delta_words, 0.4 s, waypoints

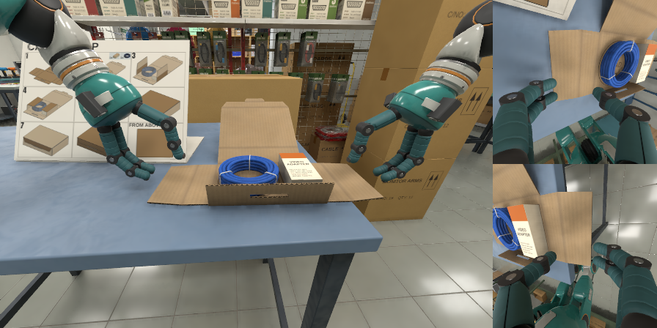R 229 159 312, -46 89 -2, 89 46 2, 55, tips 0 -37 145, 12 36 146, -12 36 146. L -152 147 301, 48 88 2, 88 -48 0, 54, tips 0 36 146, 12 -35 147, -12 -34 147. Base. Head -25 27. Camera 1067, 0 46 89, 100 0 0

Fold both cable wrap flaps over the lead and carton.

R down 5 tipaway 0t500500500i500500500m500500500 L left 7 down 6 tipnear 1 ccw 1 tipright 1 open 1t500501500i500499500m500499500
